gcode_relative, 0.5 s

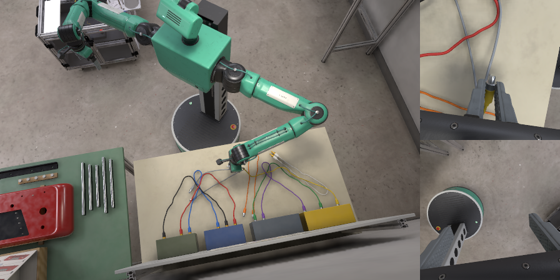R 347 -433 374, 0 0 -100, 0 -100 0, 110. L 373 426 123, 10 -14 -99, -80 -60 0, 14. Base. Camera 729 568 1546, -28 -21 -94, -53 84 -3

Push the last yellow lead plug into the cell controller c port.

T2 G91 G1 X16.0 Y92.6 Z12.4 A0.0 B-0.1 C33.3 S7.5
